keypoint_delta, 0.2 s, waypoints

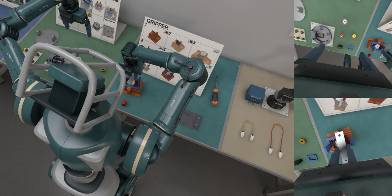R -32 913 636, 5 99 10, 94 -1 -35, 23. L -293 759 780, 0 100 -1, 92 0 -39, 110. Base. Camera 1040, 4 87 48, 100 -4 0

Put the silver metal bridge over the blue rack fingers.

R490535506519500494477500512 L500500500 B500500500
